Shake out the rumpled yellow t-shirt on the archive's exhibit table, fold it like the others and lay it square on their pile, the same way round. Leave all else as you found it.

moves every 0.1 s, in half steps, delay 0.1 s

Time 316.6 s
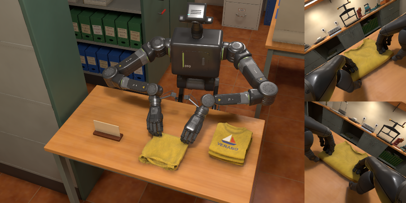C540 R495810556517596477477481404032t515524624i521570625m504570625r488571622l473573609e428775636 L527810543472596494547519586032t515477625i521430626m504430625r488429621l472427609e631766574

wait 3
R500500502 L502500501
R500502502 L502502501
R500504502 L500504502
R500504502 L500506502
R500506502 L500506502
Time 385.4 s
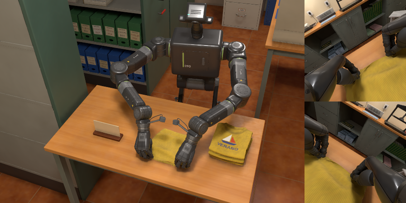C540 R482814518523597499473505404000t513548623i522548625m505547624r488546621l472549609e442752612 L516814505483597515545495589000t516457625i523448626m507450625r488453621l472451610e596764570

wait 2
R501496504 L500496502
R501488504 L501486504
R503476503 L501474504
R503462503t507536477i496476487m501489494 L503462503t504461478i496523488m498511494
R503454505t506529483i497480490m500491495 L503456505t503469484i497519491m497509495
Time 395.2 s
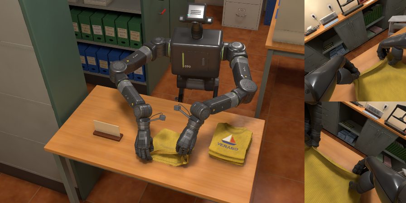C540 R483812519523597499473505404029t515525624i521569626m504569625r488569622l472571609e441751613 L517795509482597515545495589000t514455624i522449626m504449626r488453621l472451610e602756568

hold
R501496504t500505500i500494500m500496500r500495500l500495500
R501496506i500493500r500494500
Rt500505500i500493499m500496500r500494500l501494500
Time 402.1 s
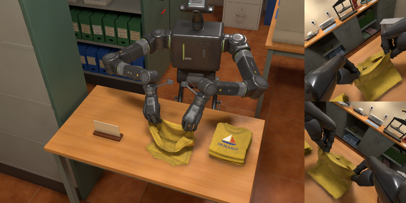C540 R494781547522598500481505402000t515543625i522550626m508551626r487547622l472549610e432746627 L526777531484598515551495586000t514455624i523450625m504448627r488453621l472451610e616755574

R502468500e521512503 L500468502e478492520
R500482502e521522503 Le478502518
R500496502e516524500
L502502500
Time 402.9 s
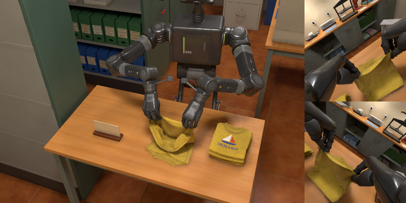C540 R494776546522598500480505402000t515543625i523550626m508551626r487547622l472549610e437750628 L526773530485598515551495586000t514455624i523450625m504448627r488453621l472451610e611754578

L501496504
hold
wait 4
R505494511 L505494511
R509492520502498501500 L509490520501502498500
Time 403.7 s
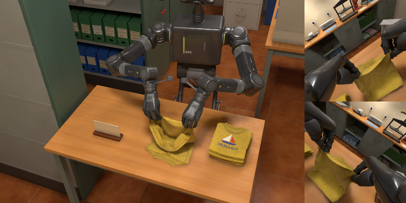C540 R494776546522598500480505402000t515543625i523550626m508551626r487547622l472549610e437750628 L526773530485598515551495586000t514455624i523450625m504448627r488453621l472451610e611754578

R514490532502496501500 L517486535501504498500
R520488540504494501500 L519484545501506498500
R522490546505492503500 L523486554501508496500
R524492550505492503500 L524488558501510496500
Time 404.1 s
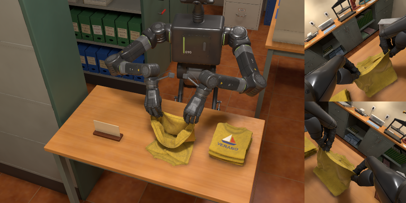C540 R497774554521598503484507402000t515543625i523550626m508551626r487547622l472549610e436749629 L529770539487598516554493584000t514455624i523450625m504448627r488453621l472451610e616754578

R524494550505492503500 L524490558503510495500
R525494552505492503500 L524494558503508495500t504474488i496515493m500509494
R522496550505490503500 L524496556503508495500t505470485i496516492m500511494
R522498550504490501500 L524498556503508495500t504478490i496512495m501509495
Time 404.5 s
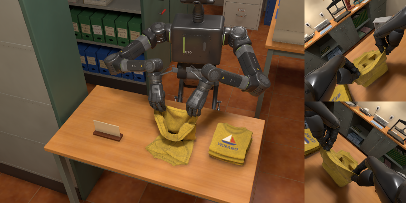C540 R501774563519598507489509401000t515543625i523550626m508551626r487547622l472549610e435749630 L534769550491598518558491581000t513453624i523451625m503449626r488453621l472451610e621755579

R522504550504492501500 L522502556503508495500t504481491m502508496
R522508550506492501500 L521508554503508497500t505481492
R520514549506492501500 L521516554503508497500
R522518548506492501500 L523520554503508497500t506479491i500516494
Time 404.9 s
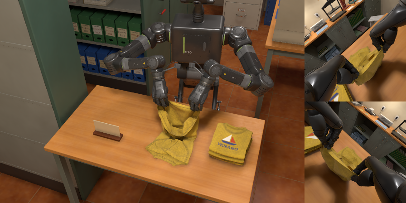C540 R505776573518598511494513401000t515543625i523551626m508551626r487547622l472549610e434750632 L538771560494598520562488577000t511453623i519448626m503448627r488453621l472451610e625758581

R522522548504492501500 L521524554503510495500t506481492i501514494
R522526548504492501500e496506509 L521528554505508495500
R519526545504492501500 L521528553505508495500
R519526545504490501500 L520530551503508495500
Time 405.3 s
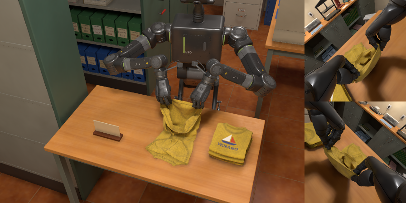C540 R508780581517598515499515401000t515543625i523551626m508551626r487547622l472549610e433752633 L542776569498597522566484574000t512453624i522452625m503448627r488453621l472451610e628760583

R519528543506492501500 L520530547503508495500t505480492
R518528541506492501500 L518532547503508495500
R518530539507492502500 L518536547503506495500
R517530537505492503500 L517538545503506495500
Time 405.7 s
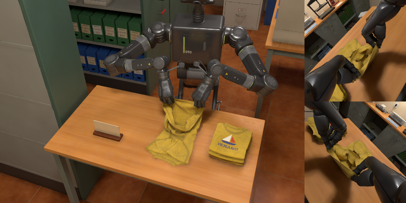C540 R512787590515597520505519402000t515543625i523551626m508551626r487547622l472549610e433755635 L546783580503597524569481569000t512453624i523452625m503447627r488453621l472451610e633765587

R517534535504492501500 L517540543503506497500
R517536535504492501500 L517542543503506497500
R515536536506492501500 L516544541503506495500
R515536536504494501500 L516544539503506495500
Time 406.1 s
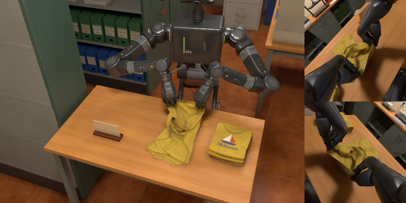C540 R515794597513596524510523403000t515543625i523551626m508551626r487547622l472549610e434759636 L549792588506596526571478566000t512452624i523452625m503447627r488453621l472451610e637769591

R514540534504494501500 L515544537503506495500
R514540532 L515546536
R514540532502496501500 L512546532501502498500
R513538528 L511544528502502500500
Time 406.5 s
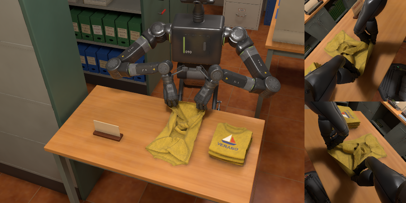C540 R517801602512596526512525404000t515543625i523551626m508551626r487547622l472549610e434762638 L552800594509596527573475564000t512452624i523452625m503447627r488453621l472451610e640772594

R510532522502498500500 L510534522
R506522515 L508524517
R502510508 L504512509
hold
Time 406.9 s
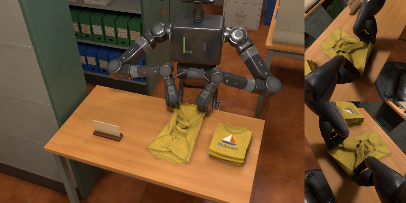C540 R519807606511596527513526404000t515543625i523551626m508551626r487547622l472549610e435766640 L553806598509596528573474563000t512452624i523452625m503447627r488453621l472451610e643776599

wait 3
L500498500
R500500500 L498500499
hold
hold
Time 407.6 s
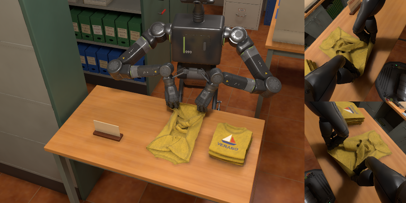C540 R519807606511596527513526404000t515543625i523551626m508551626r487547622l472549610e435766640 L553807598509596528573474563000t512452624i523452625m503447627r488453621l472451610e643776598

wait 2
R501502504498500500500 L503502503498500500500
R501506506496500501500 L505506505
R500510508496500501500 L506510507497500503500
R500510510496500499500 L505510505497500505500
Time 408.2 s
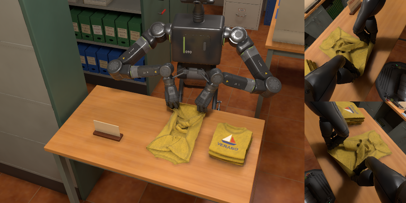C540 R519808606511596526513525404000t515543625i523551626m508551626r487547622l472549610e435767641 L553807598509596527573475564000t512452624i523452625m503447627r488453621l472451610e643776599

R500512510494500499500 L503510505497500505500
R502510510 L503510505497500503500
R501506506
hold
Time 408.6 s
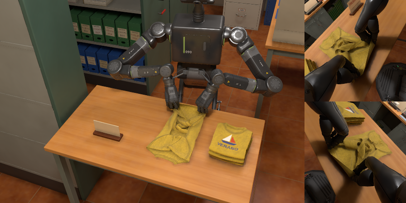C540 R519810608511597523513521403000t515543625i523551626m508551626r487547622l472549610e435768643 L554809599507597525574478564000t512452624i523452625m503447627r488453621l472451610e646777601

hold
hold
R501498504t506540476i496477488m497488493r500501500l500502500 L502500501t505484493i497508496m501508495r500498500l500499500
R504498507502500500500t503520489i498492495m497497496r499508500l499506500 L503500503t504498498i499499500m501500498r499491501l499493500
R505498511504500501500t500494498i499510500m497509499r500514501l499516500e502496493 L504500507t503514501i499487501m500490499r500487500l499481501
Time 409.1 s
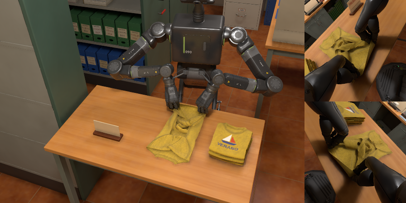C540 R519810609511597523513522403000t514544624i522552626m506552625r487549622l472551610e435769643 L554810599506597525574479564000t511453623i521451625m503446627r488451622l472449610e646777602

R505500511506500501500t501484500i499514500m498514500r500516500l500517500e504496491 L502498508t504520501i501483501m501488499r500484500l500486500
R505500511508500500500t501481501i498515500m499514501 L502498508t503521501i500484500m500490498
R506500509508500500500t500486502i499509500m499508501r500507499 L501498506t501511500i500492499m500495499r500493500l501495499
R506496509509498502500t500496500i500502499m500502500r500503500 L501496506t500503500i499498500m500499500
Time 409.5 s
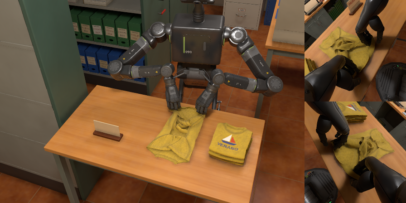C540 R520811611511596527513526404022t515529624i521566626m504566625r487564622l472567610e435768642 L555810600507597525574479564022t515472624i522435626m504434625r488436621l472435610e647777602

R506496509509498502500m500499500 L503496505
R504494509508498500500t500502500i500499500 L503494505
R502492508506500501500 L503492505
R501486506504500501500 L501486504
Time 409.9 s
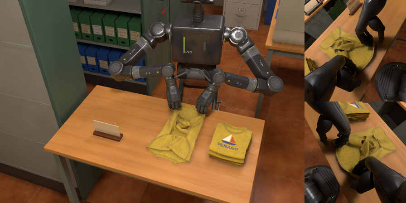C540 R521810613510594532514531406024t515527624i521566625m504566625r487566622l472568610e436768640 L555809601507597525574479564024t515473624i521434626m504434625r487434621l472431609e647777603

R500480500 L498480500
R498470492498500499500 L497470495
R494466485494500499500 L496466493
R493474489494500499500 L499474494
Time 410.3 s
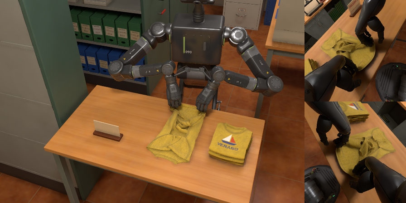C540 R521806612510594533513531406023t515528624i521566625m504566625r487566622l472568610e437767639 L555805601506597525574479564023t515472624i521434626m504434625r487434621l472431609e646776601

hold
R500496500
hold
hold
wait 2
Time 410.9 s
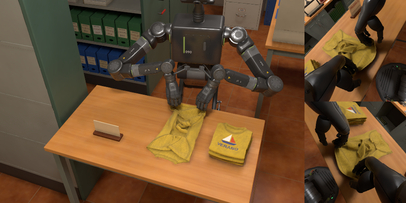C540 R520803611510595531513529405023t515528624i521566625m504566625r487566622l472568610e436765638 L555803600507597525574479564023t515472624i521434626m504434625r487434621l472431609e645775600

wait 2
R488486495496498499500t500496500i500504500m500504500r500504500l501504500 L500484490499502502500t500503500i500497500m500497500r500497500l500497500
R478472487494496499500l501505500 L501472479499506502500t500504500i500496500m500496500r500496500l500496500
R469462483492494500500 L501462471497508503500r500496500
R471462482491494498500 L503462470499508502500
R471464482491494498500t500499500 L503462470499508502500
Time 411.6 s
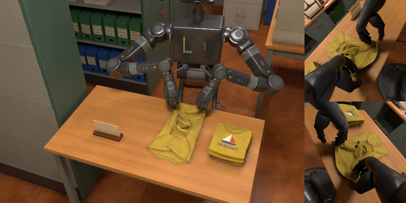C540 R516798608510596527516525405030t515524624i521570625m504570625r487570622l473572610e432761641 L555798596506597523576481562031t515476624i521431626m504430625r487430622l472428609e646771597

R473466484492496500500 L504466472499508502500
R481476490 L502478481
R493488498498498499500
hold
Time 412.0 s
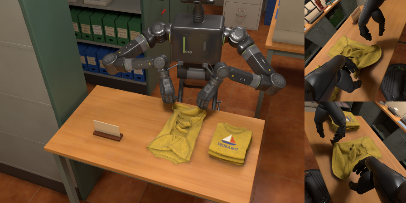C540 R512793605510597523518521404031t515524624i521570625m504570625r487570622l473573610e429757643 L555793592506597522579482559031t515476624i521430626m504430625r487429622l472427609e646769596

L500498502
hold
R500498500
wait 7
R495496489498502500500t500497500i500503500m500504500r500503500l500503500 L495494487499498502500t500503500i500497500m500497500r500497500l500497500
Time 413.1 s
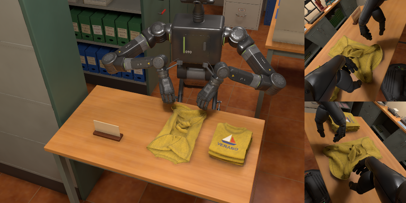C540 R512793605510597523519520404031t515524624i521570625m504570625r487570622l473573610e428757644 L555793591506597522579482559031t515476624i521430626m504430625r487429622l472427609e646769596

R487490472496506501500 L488490468497496503500i500496500
R478484450494510501500t500497500m500503500r500503500 L480484441497492503500t500503500m500497500
R471482433492514500500e497482495 L473482422497488503500
R466482420491516498500 L468482409495486505500
